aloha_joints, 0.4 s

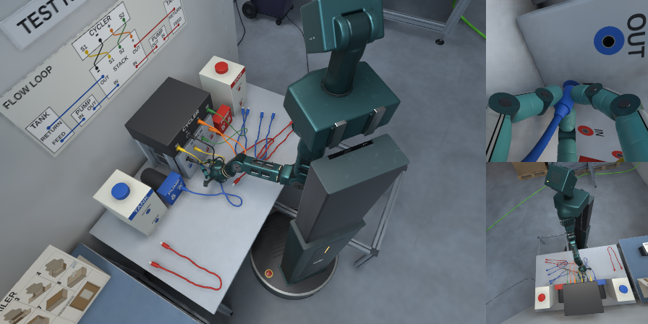R joints -48 -7 93 23 -48 32, 388 335 864, 77 51 -38, 60 -42 68, 12, tips 0 -14 153, 11 7 153, -13 7 152. Torso joints 761. Base. Camera -347 330 2055, 49 -13 -86, -35 -93 -6
[-0.832, -0.114, 1.619, 0.400, -0.838, 0.553, 0.08, 0.000, -0.014, 0.153, 0.011, 0.007, 0.153, -0.013, 0.007, 0.152, 0.761, 0.000, 0.000, 0.000]

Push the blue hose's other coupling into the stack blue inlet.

[-0.824, -0.085, 1.585, 0.407, -0.841, 0.545, 0.16, 0.000, 0.014, 0.135, -0.023, -0.013, 0.124, 0.019, -0.011, 0.126, 0.760, 0.000, 0.000, 0.000]
